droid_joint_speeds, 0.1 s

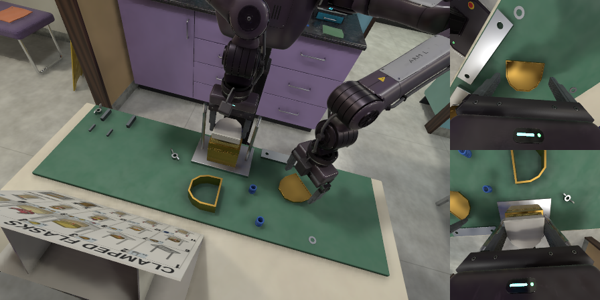R joints 113 10 -116 102 -64 18 0, 426 4 1008, 0 0 -100, 3 -100 0, 77. L joints 102 46 -124 102 -64 3 92, 467 239 917, 0 0 -100, 79 61 0, 105. Torso joints 789. Base. Camera 873 47 1466, -63 -6 -77, -24 96 12

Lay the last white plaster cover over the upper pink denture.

[-0.04, -0.01, -0.02, 0.02, 0.02, -0.05, 0.02, 0.43, 0.00, 0.00, 0.00, 0.00, 0.00, 0.00, 0.00, 0.05, 0.000, 0.000, 0.000, 0.00]
